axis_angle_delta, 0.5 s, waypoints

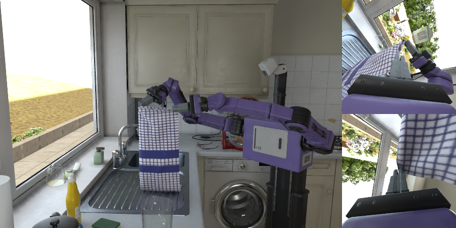R 702 -361 469, 92 1 -39, -16 92 -35, 2. L 607 -225 453, 62 -76 -16, -33 -44 83, 3. Camera 1502 754 634, -66 -74 -15, -75 66 0

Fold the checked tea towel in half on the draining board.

right position: 5.7 4.8 -8.4; rotation: -0.84 0.42 0.35 24.5; gripper: 0.2
left position: 5.1 4.5 -8.1; rotation: 0.79 -0.61 0.12 16.6; gripper: 0.1
